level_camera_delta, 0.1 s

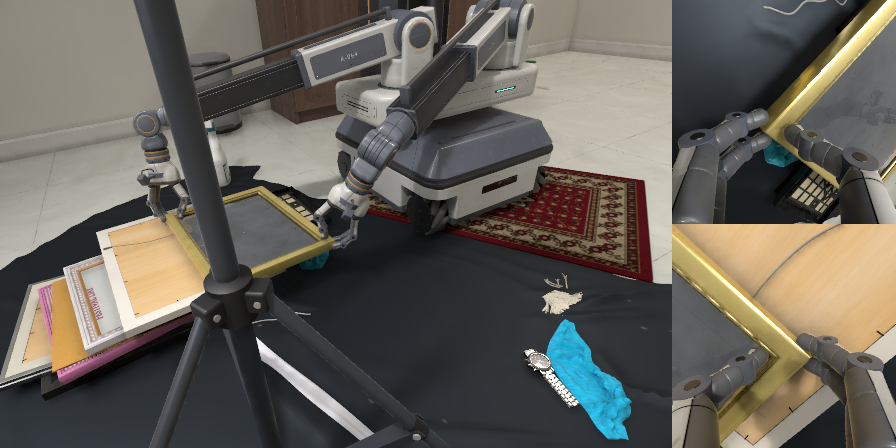R -479 507 919, 2 98 -19, -98 6 17, 28, tips 0 -23 143, 12 20 148, -12 24 147. L -49 508 773, -48 88 5, -87 -48 14, 12, tips 0 8 141, 12 -22 147, -12 -19 147. Camera 636, -3 52 85, 100 6 0

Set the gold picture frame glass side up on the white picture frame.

R502502499500500500486t500502499i500496499m500496499 L497502501500500500488t500504502i500508498m500506498
